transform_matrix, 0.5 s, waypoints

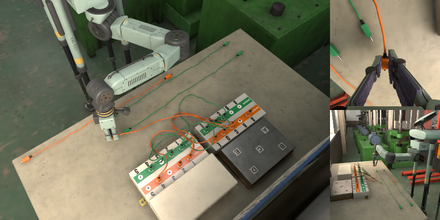R 633 -235 70, 13 -8 -99, 90 -40 15, 13. Base. Camera 1114 -344 1009, -41 32 -86, 60 80 1
matrix: 0.407 0.905 0.126 0.633 0.913 -0.400 -0.080 -0.235 -0.023 0.147 -0.989 0.070; gripper: 0.013
base: 0.000 0.000 0.000

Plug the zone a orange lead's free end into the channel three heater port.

matrix: 0.693 0.575 0.434 0.706 0.624 -0.781 0.039 -0.186 0.362 0.244 -0.900 0.095; gripper: 0.000
